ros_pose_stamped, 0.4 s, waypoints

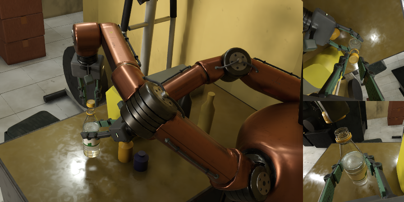R 673 398 120, 81 35 -47, 40 -92 0, 62. L 674 401 258, 13 -13 -98, 71 71 0, 30. Camera -193 928 989, 59 -56 -58, -64 -77 9
right_pose: {position: {x: 0.6726, y: 0.3978, z: 0.1199}, orientation: {x: -0.840, y: -0.173, z: -0.504, w: 0.105}}
right_gripper: {position: 0.0620}
left_pose: {position: {x: 0.6741, y: 0.4007, z: 0.2577}, orientation: {x: 0.380, y: 0.921, z: -0.035, w: 0.083}}
left_gripper: {position: 0.0305}

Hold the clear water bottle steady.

right_pose: {position: {x: 0.6730, y: 0.3971, z: 0.1206}, orientation: {x: -0.841, y: -0.169, z: -0.504, w: 0.101}}
right_gripper: {position: 0.0562}
left_pose: {position: {x: 0.6740, y: 0.4012, z: 0.2561}, orientation: {x: 0.381, y: 0.920, z: -0.033, w: 0.083}}
left_gripper: {position: 0.0248}
